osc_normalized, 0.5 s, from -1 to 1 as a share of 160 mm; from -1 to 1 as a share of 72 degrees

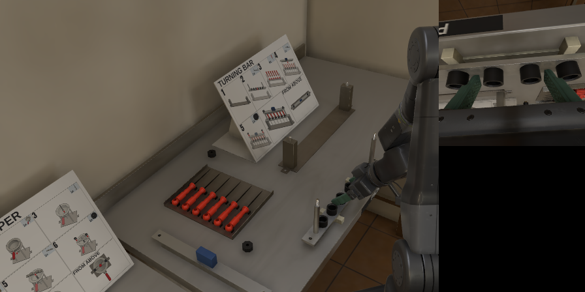R 445 -3 42, 50 41 -76, -63 78 0, 97. Base. Camera -460 473 962, 80 -11 -59, -20 -98 -9

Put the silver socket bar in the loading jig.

[-0.001, 0.001, -0.003, 0.000, 0.000, 0.000, -0.33, 0.000, 0.000, 0.000]
